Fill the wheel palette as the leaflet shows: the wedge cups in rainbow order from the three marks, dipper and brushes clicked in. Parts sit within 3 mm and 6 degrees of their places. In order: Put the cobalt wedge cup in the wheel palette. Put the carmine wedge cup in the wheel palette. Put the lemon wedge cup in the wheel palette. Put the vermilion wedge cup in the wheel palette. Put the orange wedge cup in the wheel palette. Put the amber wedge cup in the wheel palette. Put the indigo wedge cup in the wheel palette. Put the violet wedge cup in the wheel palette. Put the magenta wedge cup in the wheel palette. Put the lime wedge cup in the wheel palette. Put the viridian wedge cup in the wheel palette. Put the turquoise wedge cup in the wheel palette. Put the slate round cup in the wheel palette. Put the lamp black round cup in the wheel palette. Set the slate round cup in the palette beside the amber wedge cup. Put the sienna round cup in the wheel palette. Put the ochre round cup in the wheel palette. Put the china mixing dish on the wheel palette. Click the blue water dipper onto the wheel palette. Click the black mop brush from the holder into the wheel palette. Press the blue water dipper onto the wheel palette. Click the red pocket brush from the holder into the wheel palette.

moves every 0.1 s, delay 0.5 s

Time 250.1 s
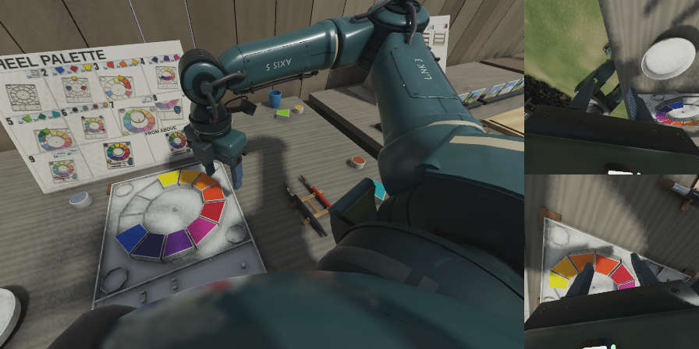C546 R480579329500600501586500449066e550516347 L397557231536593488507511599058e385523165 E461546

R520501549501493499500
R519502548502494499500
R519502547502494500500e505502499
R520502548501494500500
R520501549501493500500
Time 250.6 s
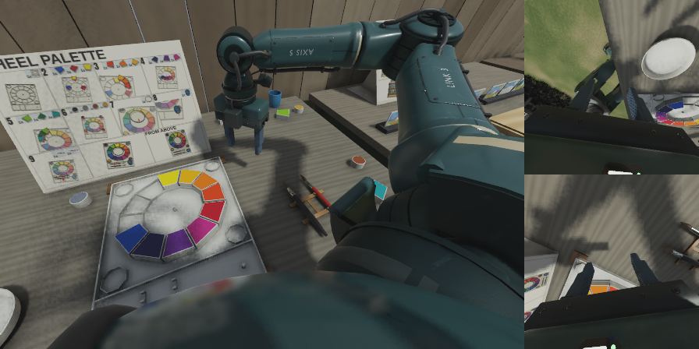C546 R490576354500600503591501460066e564520345 L397557231536593488507511599058e385523165 E461546

R520504548502493499500
R520505548502493499500
R519506548502494499500
R520506548502494500500
R520505547501493500500
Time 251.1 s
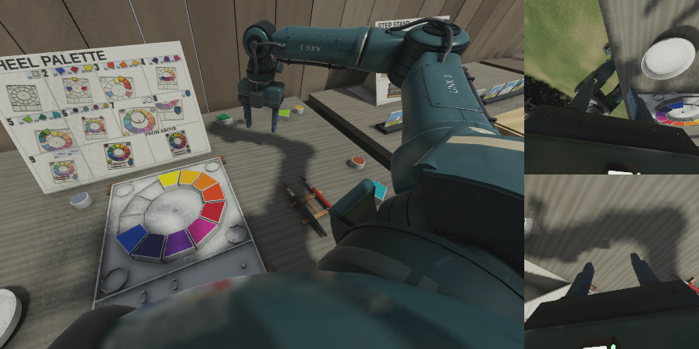C546 R502578382500600504596501472066e568524345 L397558231536593488507511599058e385523165 E461546

R520505544501494500500
R516504539501496499500
R513504532
R509503525
R507503520
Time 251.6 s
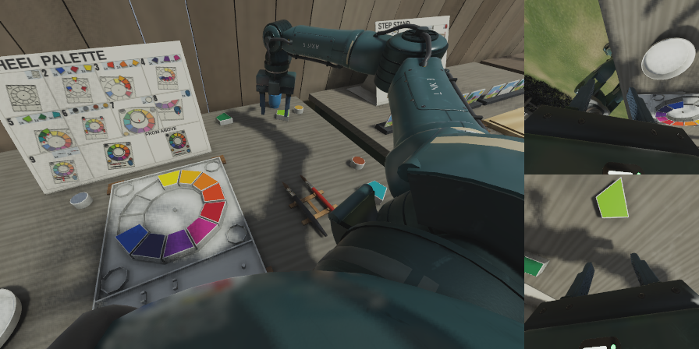C546 R512580405501600506598500482066e563525346 L397558231536593488507511599058e385523165 E461546

R503502511
R500500504501500500500
hold
hold
R499504500
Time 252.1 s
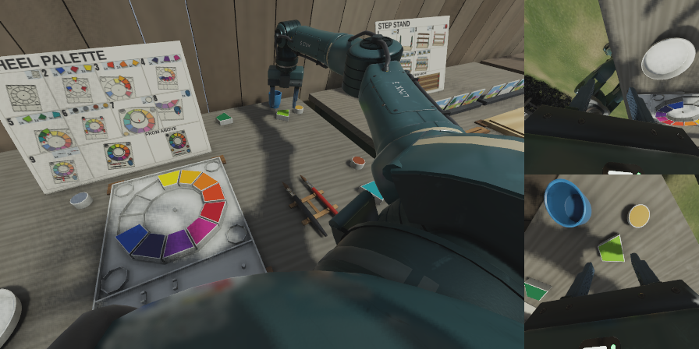C546 R520582422501600506599500487066e549529350 L397558231536593488507511599058e385523165 E461546

R499508500
R499513500
R499515500
R500515500
R500514500
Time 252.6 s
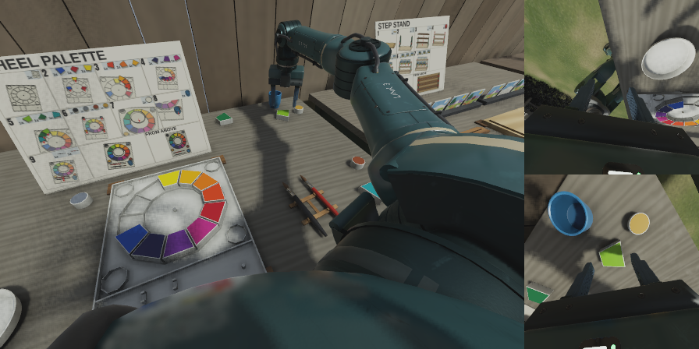C546 R520583424501600507599500487066e545529350 L397558231536593488507511599058e385523165 E461546

R500511500
R500508500
hold
hold
R500500500
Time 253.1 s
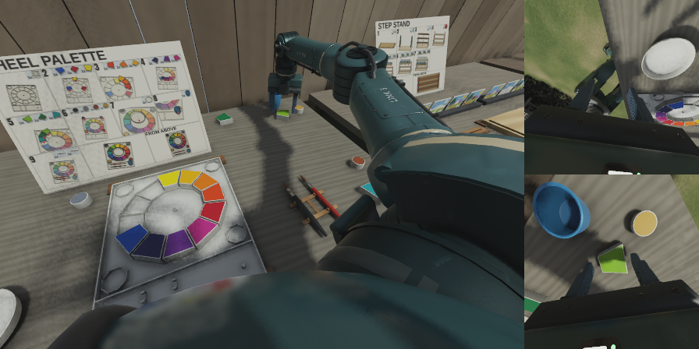C546 R520590424501600507599500487066e545532350 L397558231536593488507511599058e385523165 E461546

hold
R500500500500500500497
hold
R500500500500500500497
hold
R500500500500500500497
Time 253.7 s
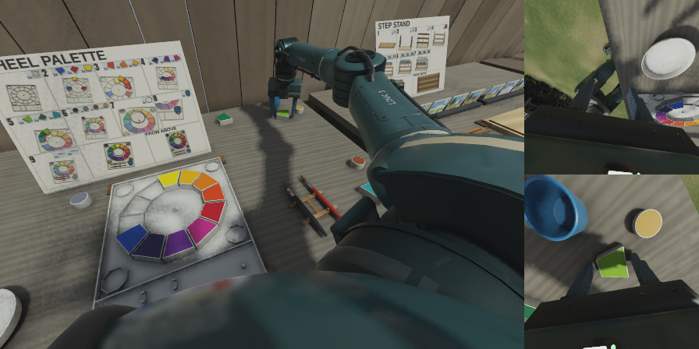C546 R520592424501600507599500487066e546534350 L397558231536593488507511599058e385523165 E461546

hold
R500500500500500500497
hold
R500500500500500500497
hold
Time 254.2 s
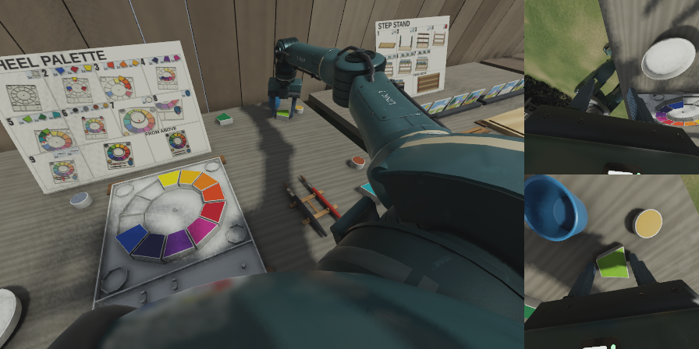C546 R520592424501600507599500487058e546534350 L397558231536593488507511599058e385523165 E461546

R500500500500500500497
hold
R500500500500500500497
hold
R500500500500500500497
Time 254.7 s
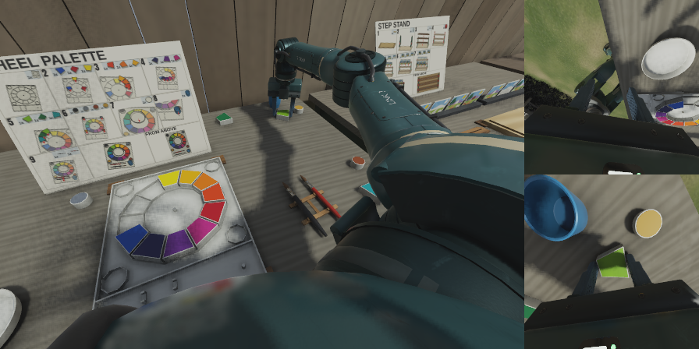C546 R520592424501600507599500487052e546534350 L397558231536593488507511599058e385523165 E461546

hold
hold
R500500500500500500497
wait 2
R500492500
R500483499
R497474495
R494471489500498500500
R490477482500491500500
R487487476499485499500e520487495
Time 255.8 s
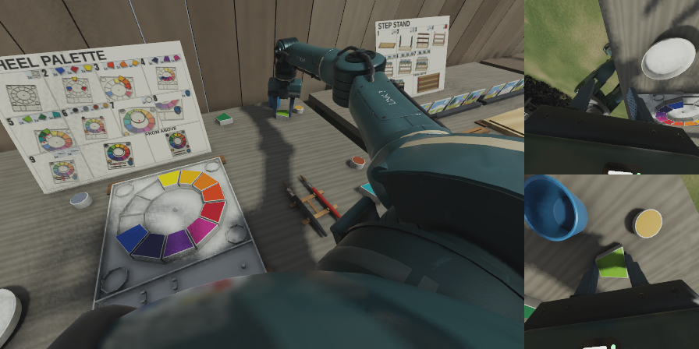C546 R520592424501600507599500487046e546533350 L397558231536593488507511599058e385523165 E461546

R485494474498482499500
R484496473498481499500
R484496472499480500500
R485498472499481500500
R484498472499481500500
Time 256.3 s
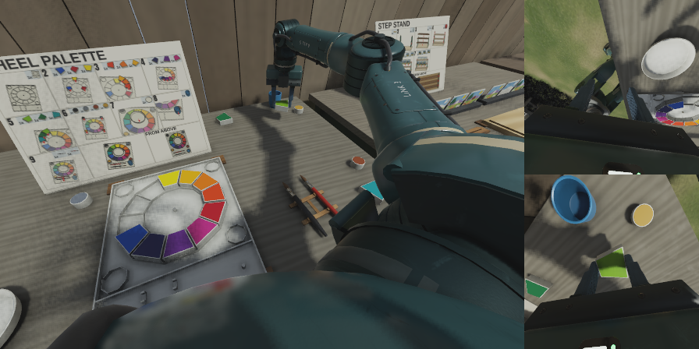C546 R517581420501600507600500492046e551528349 L397558231536593488507511599058e385523165 E461546

R483499471498481499500
R483498472498481499500
R484498473499481500500
R484498473499481500500
R484498473499481500500
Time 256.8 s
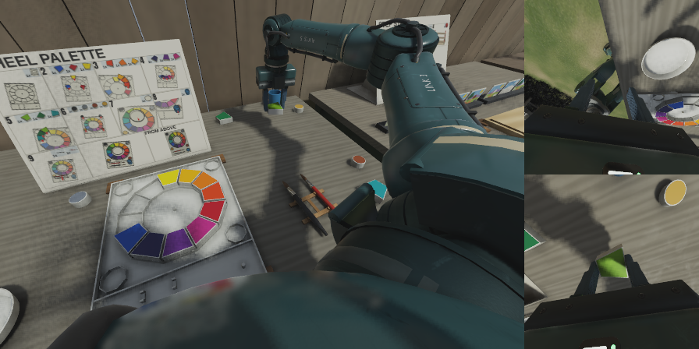C546 R509578406500600506597499526046e560524347 L397557231536593488507511599058e385523165 E461546

R484498473499481500500
R484499472499481500500
R484499472498481500500
R484499472498481500500e496495501
R485498472499481500500
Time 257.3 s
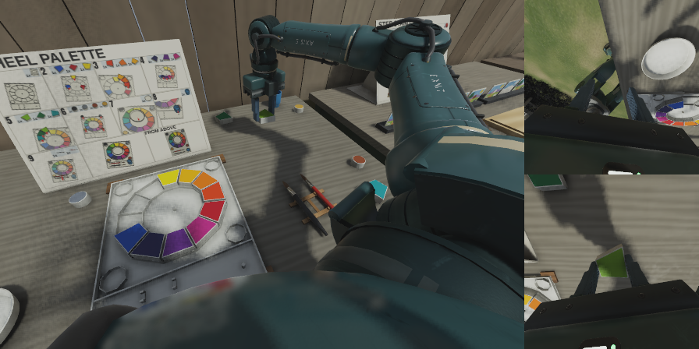C546 R501577391500600504582498558046e563523346 L397557231536593488507511599058e385523165 E461546

R486498472500481500500
R485499472499481500500
R483499473499481500500
R482499472499481501500
R482500473499481501500
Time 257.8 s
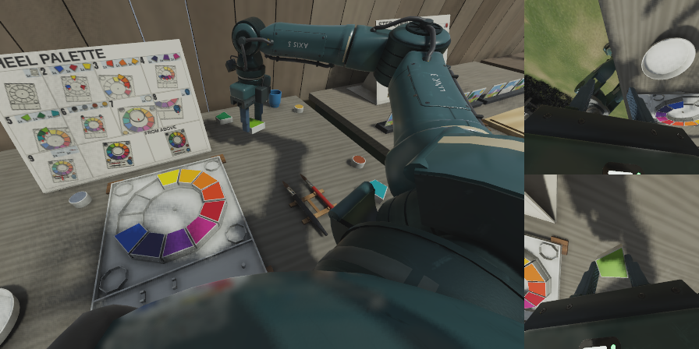C546 R492577376499600502556499583046e562523346 L397557231536593488507511599058e385523165 E461546

R480500475499481501500
R478499477499481500500
R476499480499481500500e478494502
R474499483499481501500
R473498485500481501500
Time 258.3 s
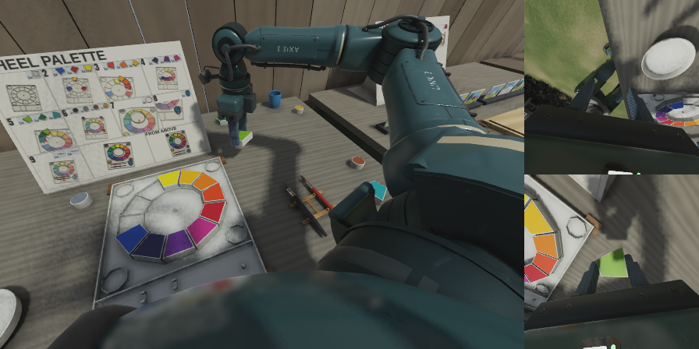C546 R484576362498600500525500597046e558522347 L397558231536593488507511599058e385523165 E461546

R471499485500481501500
R471499486500481501500
R472499486499481501500
R473498486499481501500
R473499485500481501500
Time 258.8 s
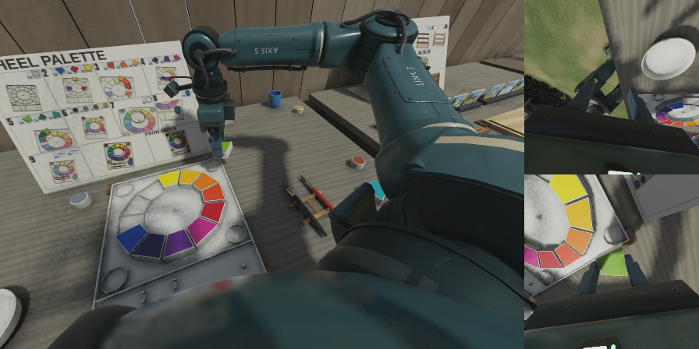C546 R472576350498600498489502599046e548520348 L397558231536593488507511599058e385523165 E461546

R473499486500481502500
R473499486500481502500
R472499485500481502500
R472500485500482501500
R470502485500485501500e471500490
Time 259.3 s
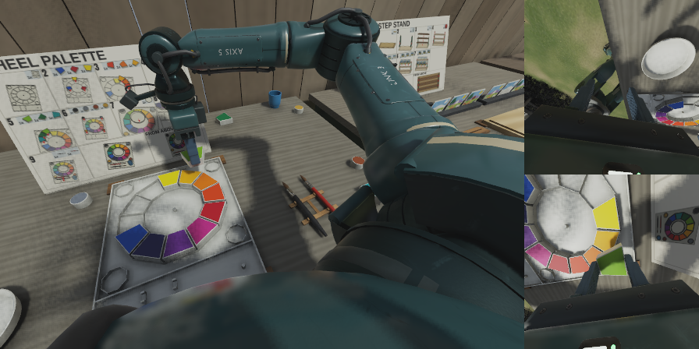C546 R455575342497600496452502588046e530520348 L397558231536593488507511599058e385523165 E461546

R470506485500488501500
R476515488
R486523493500498501500
R494525497
R498520499
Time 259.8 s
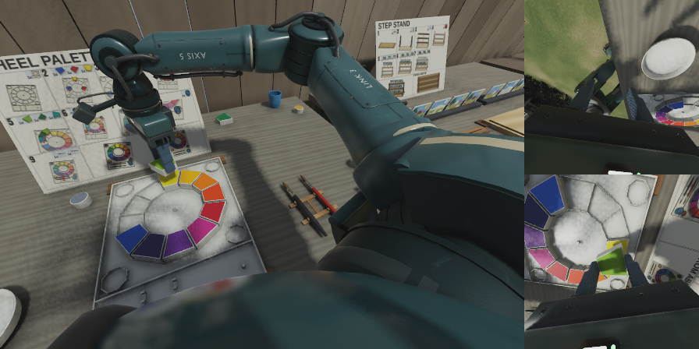C546 R442575335496600495427501569046e519521346 L397558231536593488507511599058e385523165 E461546

R500511500
R500503500
hold
hold
R500501500
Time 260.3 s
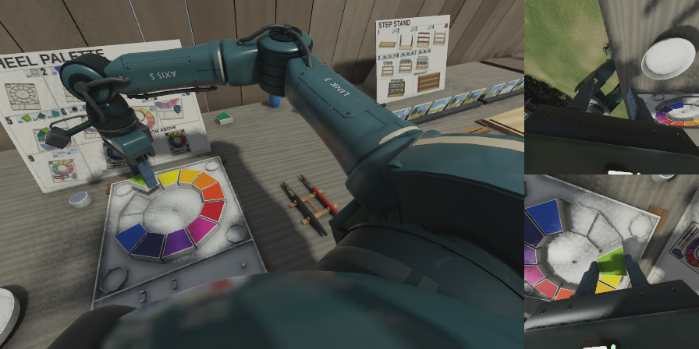C546 R432583330496600495420500560046e508525342 L397557231536593488507511599058e385523165 E461546

R501502500500501500500
R501503500
R500503500
R500503500
R500503500
R500503500
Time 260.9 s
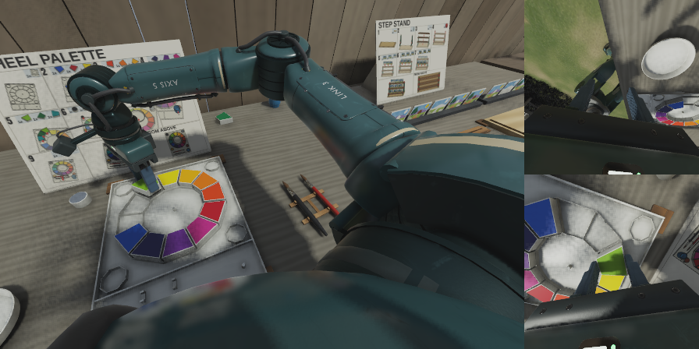C546 R431586330496600495420500560046e508526342 L397557231536593488507511599058e385523165 E461546

R500503500
R500503500
R500503500
hold
R500501500
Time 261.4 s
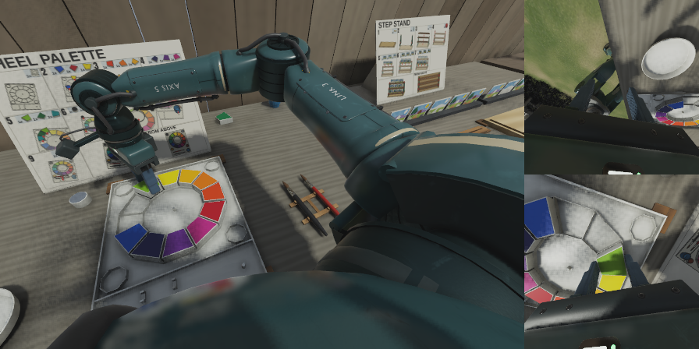C546 R432588329496600495421500561046e508527343 L397557231536593488507511599058e385523165 E461546

hold
hold
hold
R500500500500500500511
hold
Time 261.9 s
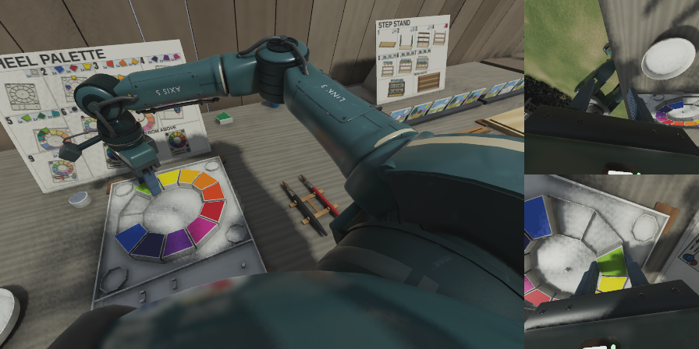C546 R432589329496600495421500561046e508528343 L397557231536593488507511599058e385523165 E461546

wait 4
R500499500
R500496499
R500492499
R500490500
R500488501
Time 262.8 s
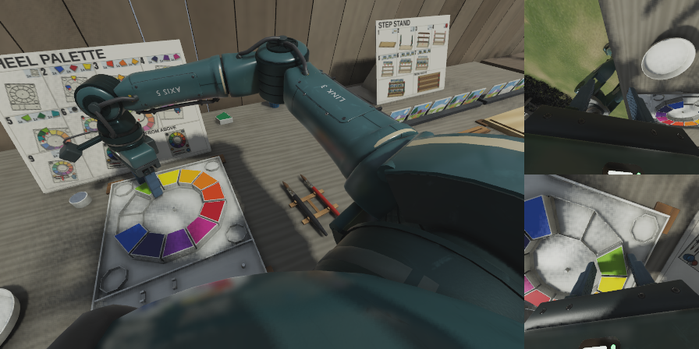C546 R432589330496600495421500561057e508528343 L397557231536593488507511599058e385523165 E461546

R500485500
R500487500
hold
hold
hold
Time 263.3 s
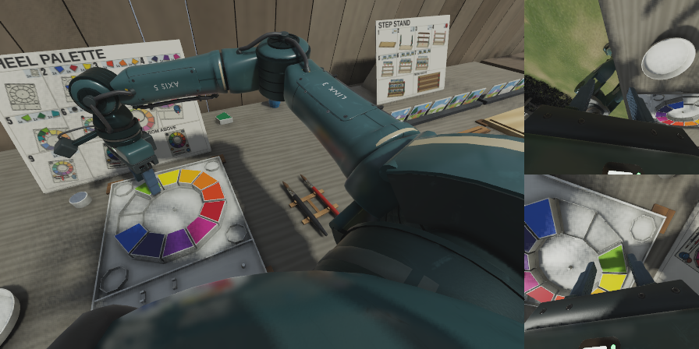C546 R432586329496600495421500561057e508526343 L397557231536593488507511599058e385523165 E461546

R508499502500500500509
R516497505500501500500
R524496509500506500500
R529496512501512500500
R535495514501516500500e536491509
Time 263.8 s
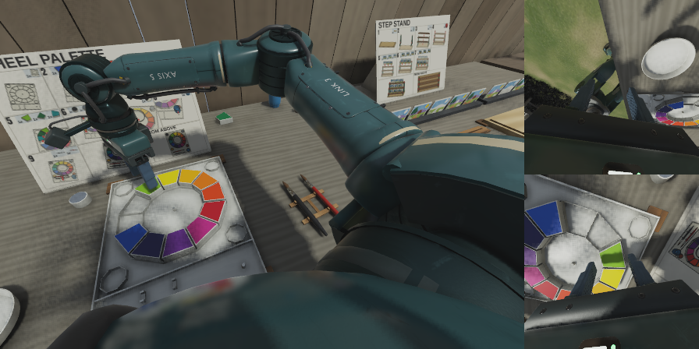C546 R432582329496600495421500561057e509524342 L397557231536593488507511599058e385523165 E461546

R539494515501518500500
R540494514501519501500
R539495515502519501500
R538495517502519501500
R537495520501519501500
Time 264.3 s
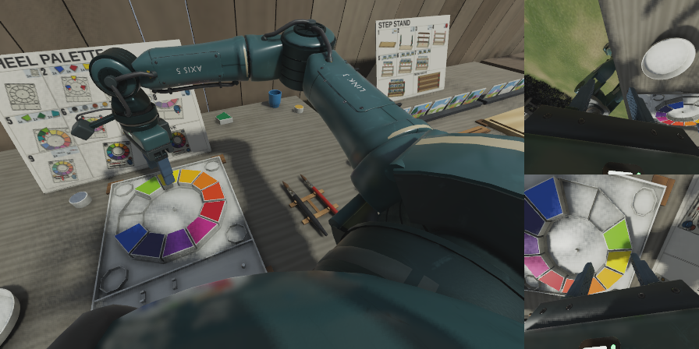C546 R443580334495600496428499570066e518523346 L397557231536593488507511599058e385523165 E461546

R538496522501520501500
R537496523501519501500
R534496526501519501500e535501495
R531497530501519501500
R528497533501519502500
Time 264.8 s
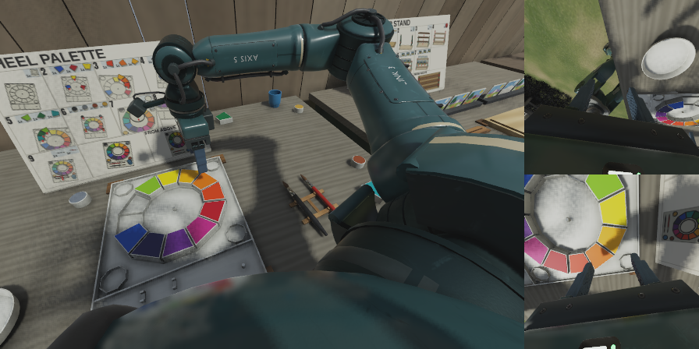C546 R463577342492600502457495590066e540520349 L397557231536593488507511599058e385523165 E461546

R526499535501519502500
R521499537501519503500
R516501538501519503500
R511501541501519503500
R507501542500518503500
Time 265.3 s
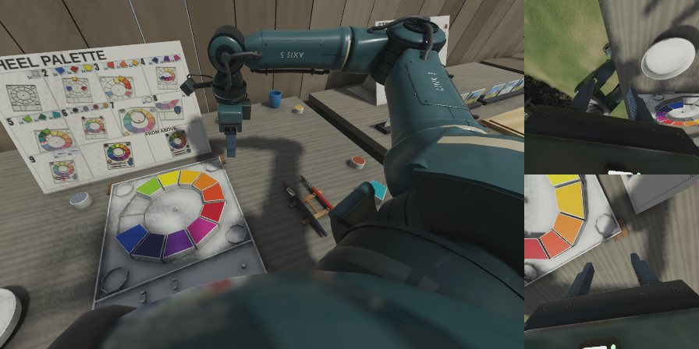C546 R481576356490599506491493599066e560522347 L397558231536593488507511599058e385523165 E461546

R502503543500518503500e491498503
R497505543501519504500
R491505542501519504500
R486506540501519504500
R478506537501519504500
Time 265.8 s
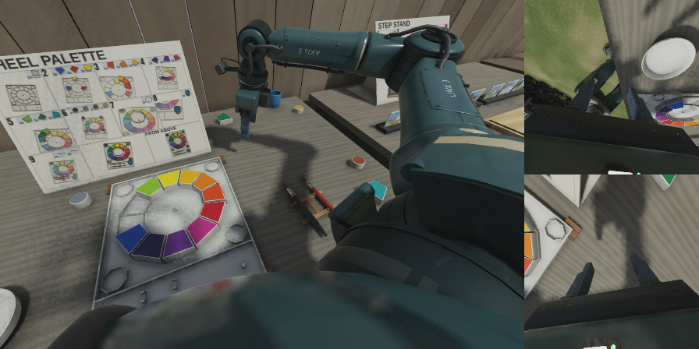C546 R490576376488599511526492596066e568525345 L397557231536593488507511599058e385523165 E461546

R472507533501518505500
R468507529500518505500
R467507526500517505500
R467506523501511503500
R471507521501504501500
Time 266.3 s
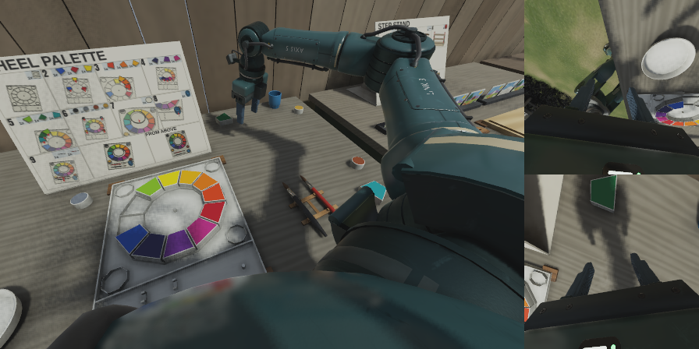C546 R487579398486598516557495582066e559526348 L397558231536593488507511599058e385523165 E461546

R477506517
R483505513
R490502507
hold
hold
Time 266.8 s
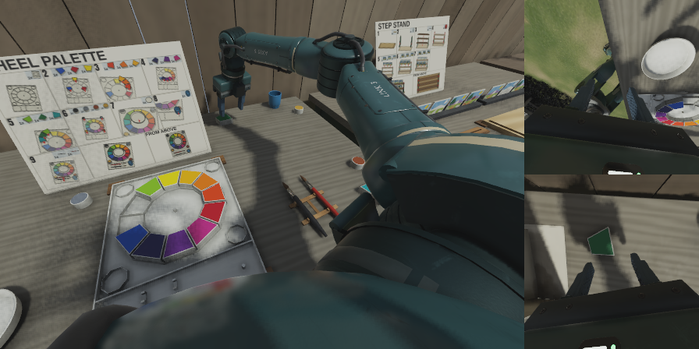C546 R471582412484597519577500564066e537529350 L397558231536593488507511599058e385523165 E461546

hold
R499502499
R499505499
R498510498
R497512498
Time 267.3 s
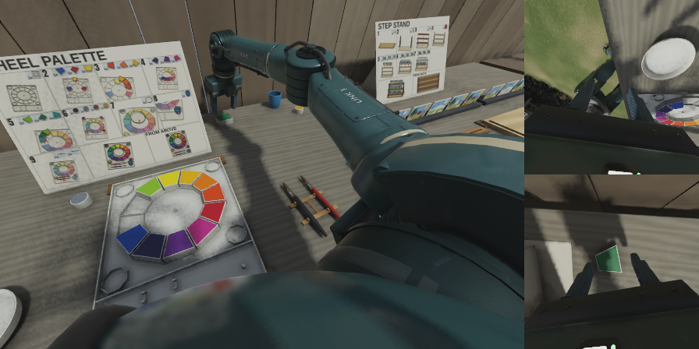C546 R466584417484597520577500564066e522532348 L397558231536593488507511599058e385523165 E461546

R497512498
R497511498
R497509498
R497506499
R498503499
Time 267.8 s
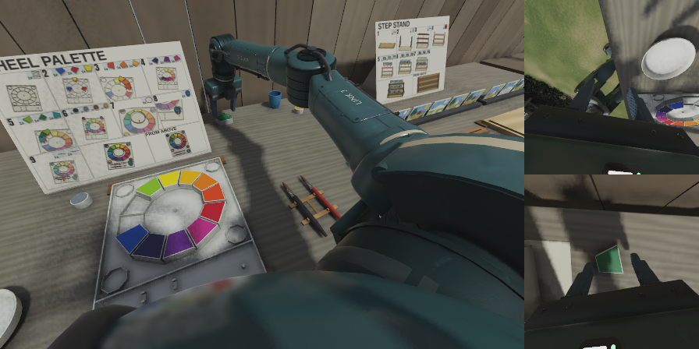C546 R465587416484597520577500564066e522533348 L397558231536593488507511599058e385523165 E461546

hold
hold
hold
R500500500500500500495
hold
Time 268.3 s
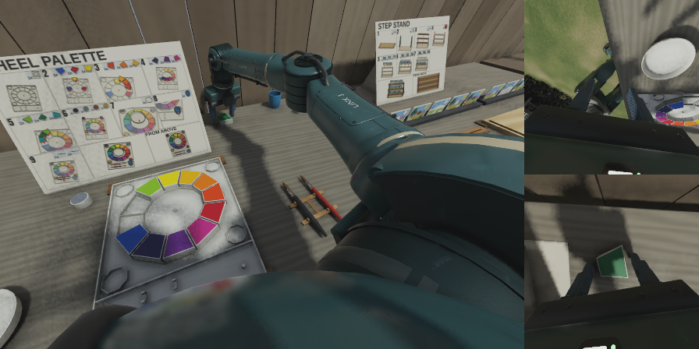C546 R463591416484597520577500564066e522535348 L397558231536593488507511599058e385523165 E461546

R500500500500500500495
R500500500500500500495
R500500500500500500495
R500500500500500500495
R500500500500500500495
R500500500500500500495
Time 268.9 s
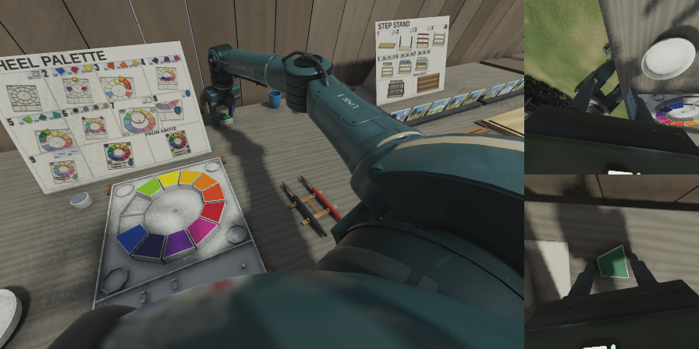C546 R463592416484597520577500564059e522535348 L397558231536593488507511599058e385523165 E461546

R500500500500500500495
hold
R500500500500500500495
hold
hold
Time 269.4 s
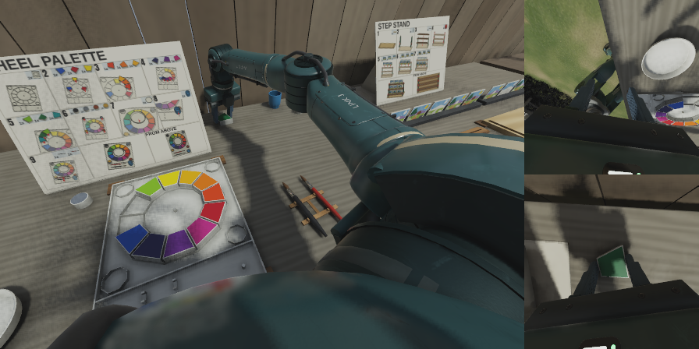C546 R463592416484597520577500564049e522535348 L397558231536593488507511599058e385523165 E461546

R503492502
R507484502
R515478497
R523480489
R532483481
R536488474499498500500e558486500
R534491473499491498500
R529493475499485496500
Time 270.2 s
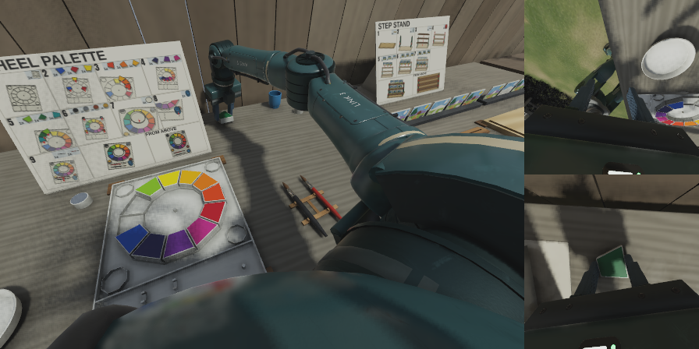C546 R465588416484597520577500564046e523533348 L397558231536593488507511599058e385523164 E461546

R524494476499482495500
R521495475498481495500
R517495472498481496500
R513495470498481497500
R508497468499481496500
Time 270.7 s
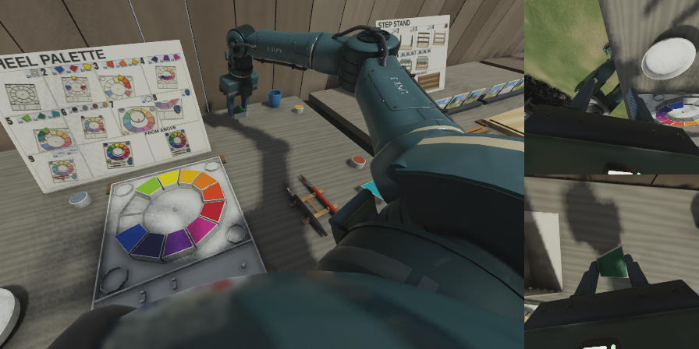C546 R482579405484597519571498570046e552525349 L397557231536593488507511599058e385523165 E461546

R502498467499481496500
R497498467498481497500
R494498467498481498500
R491499467498481498500
R490500466498481498500
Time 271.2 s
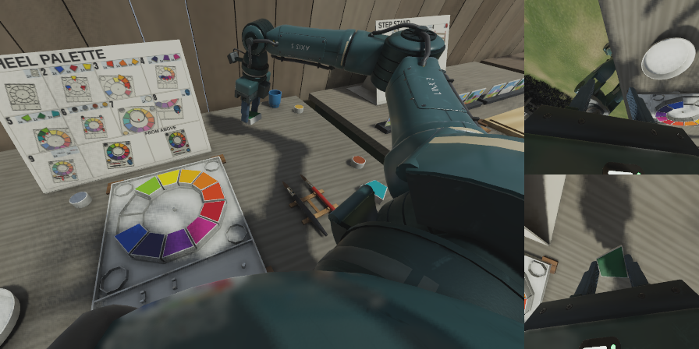C546 R491577392485598512547496588046e563525346 L397557231536593488507511599058e385523165 E461546

R490499467498481498500e496495501
R491498468498481498500
R489498468498481499500
R488500469498481499500
R485499470498481499500
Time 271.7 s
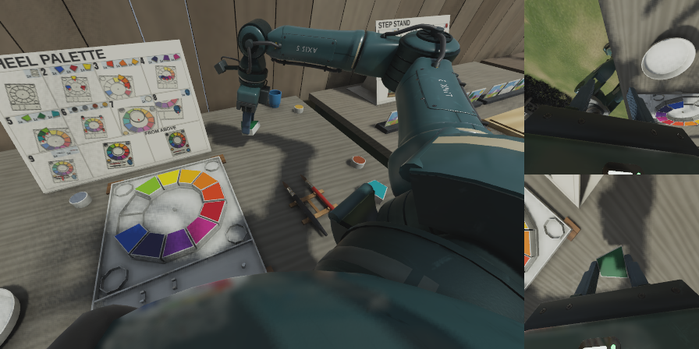C546 R489576375487599506514496599046e566525345 L397557231536593488507511599058e385523165 E461546

R483499472498481499500
R481499474498481500500
R478499476497481500500
R475499478497481500500e474495503
R473500480498481501500
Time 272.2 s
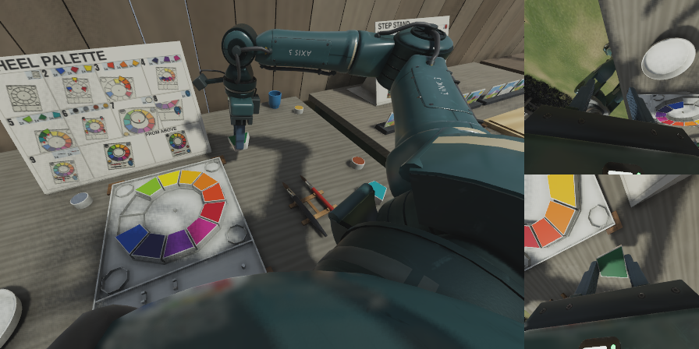C546 R483576358490599499479499598046e563524346 L397558231536593488507511599058e385523165 E461546

R473500482498481502500
R471499483498481502500
R471500484497481501500
R470500484497481502500
R472500484498481502500
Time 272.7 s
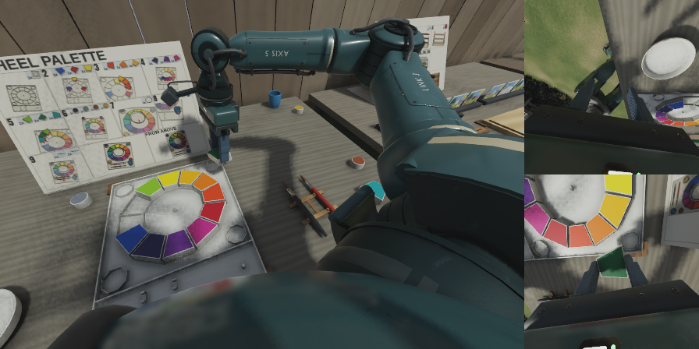C546 R473575344492599491446503584046e552523348 L397557231536593488507511599058e385523165 E461546

R472499484498481503500
R472499484497482503500e470500495
R472499485497482503500
R472499485497482503500
R472500484497482503500
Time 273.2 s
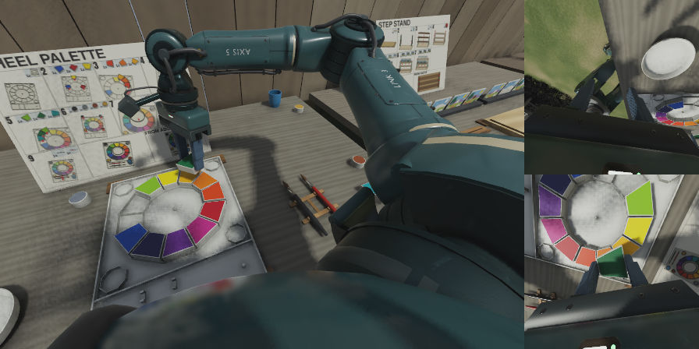C546 R458575335494599484420505560046e536522349 L397557231536593488507511599058e385523165 E461546

R469501482498484503500
R468504481498488503500
R473511485499494502500
R481518489
R490521494
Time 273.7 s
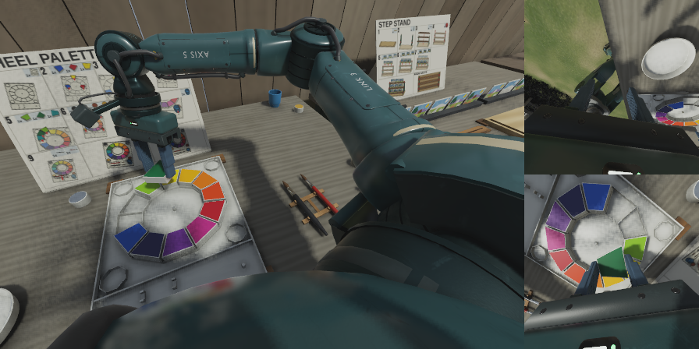C546 R443574327496597478405503530046e520523346 L397557231536593488507511599058e385523165 E461546

R497518498
R500512501
R500504501
hold
hold
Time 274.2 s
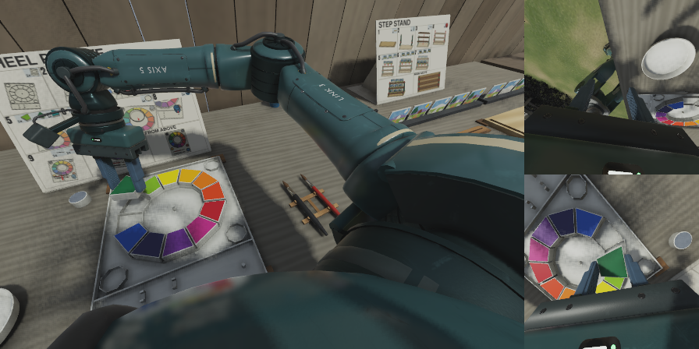C546 R428579318497597474401500512046e505527341 L397557231536593488507511599058e385523165 E461546

R499502500
R499504501
R499506500
R499506500
R499506500
R500505501
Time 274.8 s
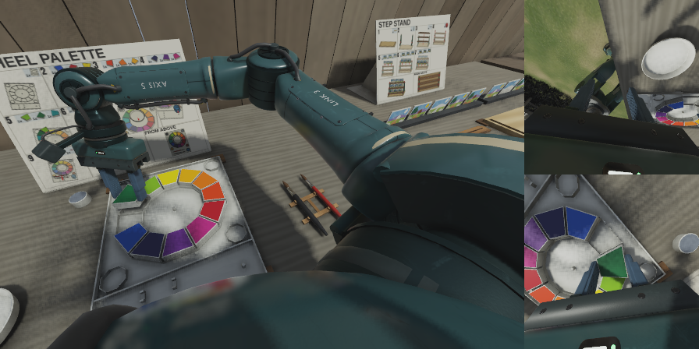C546 R428584318497597474401500513046e504530341 L397557231536593488507511599058e385523165 E461546

R500505500
R500505500
R500504500
R500504500
R500504500
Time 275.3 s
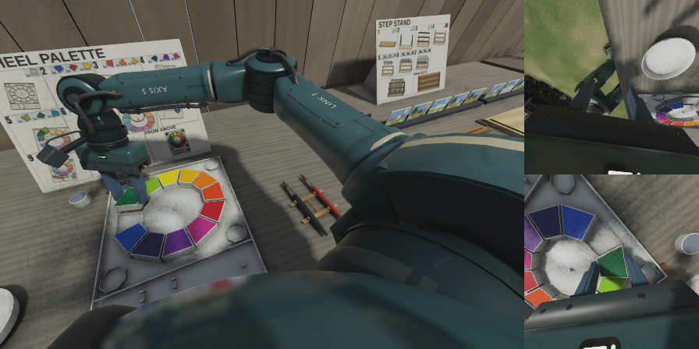C546 R427586318497597474401500513046e504531341 L397557231536593488507511599058e385523165 E461546

R500503500
hold
hold
R500502500500500500514
R500502500500500500511
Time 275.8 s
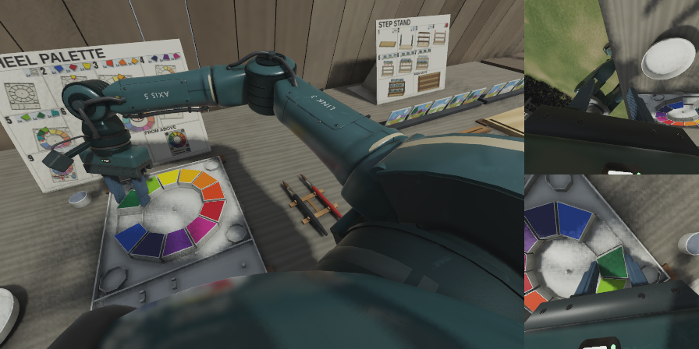C546 R427589318497597474401500513046e504533341 L397557231536593488507511599058e385523165 E461546

hold
hold
R500498500
R500495500
R500492500
R500489500
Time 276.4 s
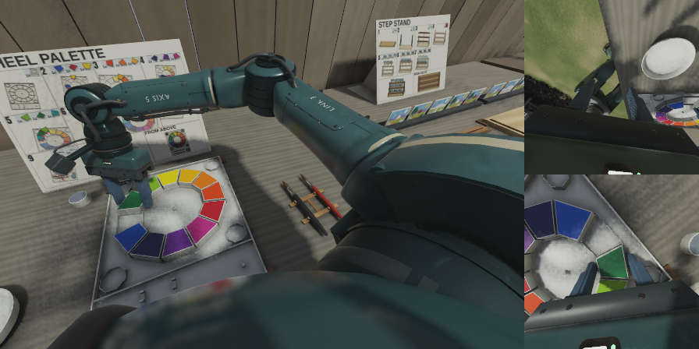C546 R427590318497597474401500513057e504533341 L397557231536593488507511599058e385523165 E461546

R499487500
R499485499
R500488499
hold
R500499500
hold
